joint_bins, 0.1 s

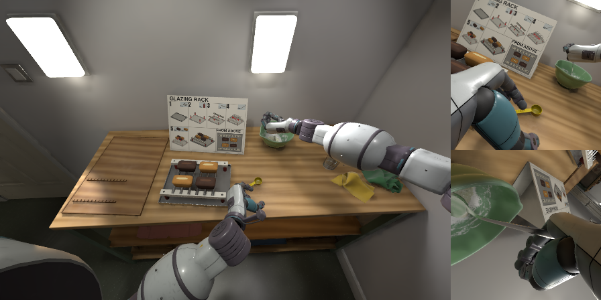R joints 75 40 -91 79 2 9 -39, 885 -88 192, 96 28 -1, -26 87 -42, 0, tips 23 55 151, 35 63 154, 11 63 153. L joints -1 19 -44 134 -31 -69 105, 445 -44 123, 49 -59 -64, -77 -63 0, 30, tips 21 -23 153, 22 -93 154, 9 -54 93. Torso joints 566. Base. Camera 109 13 726, 67 12 -73, 17 -99 0

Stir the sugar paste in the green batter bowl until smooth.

129 128 124 127 122 135 122 0 128 128 128 128 128 128 128 128 128 128 128 128 128 128 128 128 64 128 128 128 128 128 128 128 128 128 128 128 128 128
